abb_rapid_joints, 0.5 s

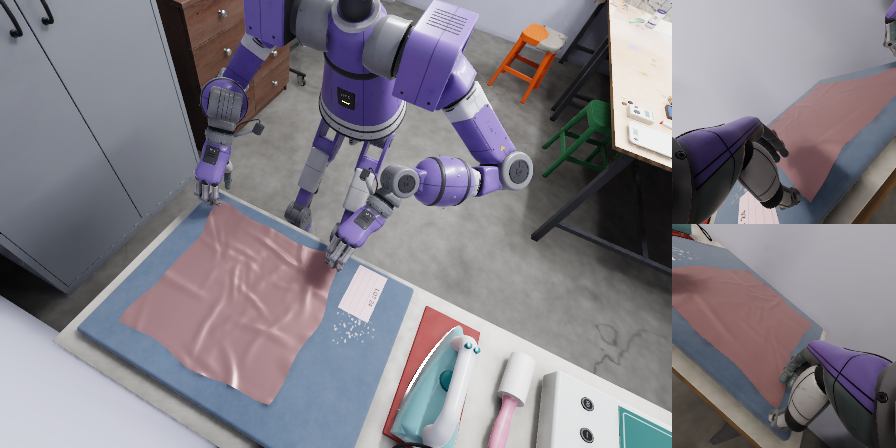R joints 28 32 -17 138 19 -92 28, 396 -166 862, -3 0 -100, 99 14 -3, 40, tips 15 19 124, 21 74 125, 4 74 125, -12 75 122. L joints 19 58 -25 140 8 -55 48, 410 179 871, 29 -7 -95, -92 25 -30, 47, tips 15 -16 125, 21 -78 126, 4 -78 125, -12 -78 122. Torso joints 429. Camera 809 266 1563, -56 -16 -81, -44 89 13
T_ROB_R: MoveAbsJ [27.7,32.5,-17.5,137.9,19.0,-92.1,28.5], vmax, fine, tool0;
T_ROB_R: g_MoveTo 39.6;
T_ROB_R: Set_thumb [15.2,19.5,124.1];
T_ROB_R: Set_index [20.9,74.2,125.2];
T_ROB_R: Set_middle [4.1,74.0,125.1];
T_ROB_R: Set_ring [-12.4,74.7,121.7];
T_ROB_L: MoveAbsJ [19.3,58.0,-24.8,140.1,8.3,-55.2,47.8], vmax, fine, tool0;
T_ROB_L: g_MoveTo 47.4;
T_ROB_L: Set_thumb [14.7,-15.7,124.7];
T_ROB_L: Set_index [21.1,-77.8,125.7];
T_ROB_L: Set_middle [3.7,-78.5,125.4];
T_ROB_L: Set_ring [-12.3,-78.2,121.6];
Set_torso [429.0];

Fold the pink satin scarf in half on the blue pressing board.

T_ROB_R: MoveAbsJ [27.4,32.4,-17.6,137.8,18.8,-92.0,28.6], vmax, fine, tool0;
T_ROB_R: g_MoveTo 39.7;
T_ROB_R: Set_thumb [14.7,19.6,123.7];
T_ROB_R: Set_index [20.9,74.2,125.1];
T_ROB_R: Set_middle [4.1,73.8,124.9];
T_ROB_R: Set_ring [-12.4,74.6,121.7];
T_ROB_L: MoveAbsJ [13.4,48.6,-27.2,142.0,-6.6,-61.4,51.3], vmax, fine, tool0;
T_ROB_L: g_MoveTo 47.5;
T_ROB_L: Set_thumb [14.7,-15.5,124.7];
T_ROB_L: Set_index [21.1,-78.0,125.7];
T_ROB_L: Set_middle [3.7,-78.2,126.0];
T_ROB_L: Set_ring [-12.3,-78.5,121.6];
